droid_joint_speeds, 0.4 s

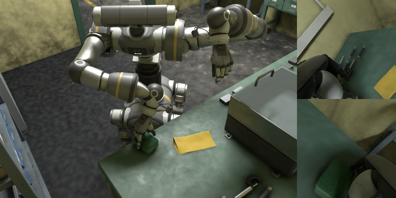R joints 128 1 -101 94 -120 95 -50, 666 105 882, 8 11 -99, 83 -55 0, 57, tips 13 -9 104, 13 85 105, 6 36 62, -8 34 55, -18 33 50. L joints 21 103 50 121 91 -92 53, 559 350 1142, 0 0 -100, -97 -26 0, 14, tips 12 -21 104, 13 -58 105, 5 -37 63, -8 -34 56, -18 -33 50. Torso joints 121. Camera 1323 265 1697, -74 -16 -66, -17 98 -4

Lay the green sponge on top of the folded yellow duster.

[0.00, 0.00, 0.00, 0.00, 0.00, 0.00, 0.00, 0.41, 0.000, 0.021, 0.004, 0.000, -0.019, 0.002, 0.000, 0.000, 0.000, 0.000, 0.000, 0.000, 0.000, 0.000, 0.000, 0.00, 0.00, 0.00, 0.00, 0.00, 0.00, 0.00, 0.83, 0.000, 0.000, 0.000, 0.000, 0.000, 0.000, 0.000, 0.000, 0.000, 0.000, 0.000, 0.000, 0.000, 0.000, 0.000, 0.000]
